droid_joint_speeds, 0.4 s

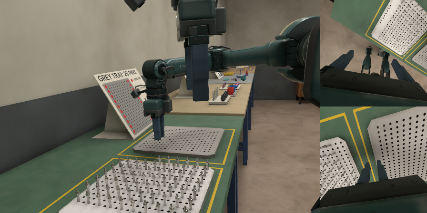R joints 86 51 -89 97 -93 88 -115, 482 -257 72, 0 0 -100, -33 -94 0, 20. L joints 112 37 -84 106 -68 102 -107, 397 126 269, 0 0 -100, 0 -100 0, 110. Torso joints 382. Base. Camera 436 520 319, 5 -98 -19, -100 -4 -7

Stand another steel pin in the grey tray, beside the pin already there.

[-0.02, -0.47, -0.01, 0.00, -0.04, 0.01, 0.46, 0.82, -0.02, 0.01, -0.01, 0.02, -0.02, -0.02, 0.01, 0.00, 0.010, 0.000, 0.000, 0.000]
